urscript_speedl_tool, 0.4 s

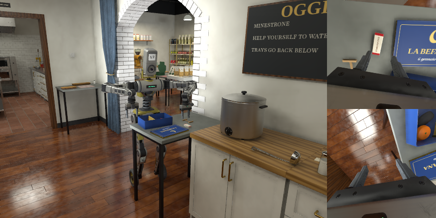R -276 590 1988, 0 100 0, 89 0 46, 79. L 213 643 2139, 2 100 -6, -89 -1 -46, 56. Base. Camera 743, 0 25 97, 100 0 0

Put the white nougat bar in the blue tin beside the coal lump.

speedl(in_tool([0.000, 0.000, 0.000, 0.00, 0.00, 0.00]), a=5) # right
rq_move(71) # right
speedl(in_tool([0.014, -0.032, 0.105, 0.00, 0.00, 0.00]), a=5) # left
rq_move(124) # left
set_base([0.000, 0.000, 0.000])
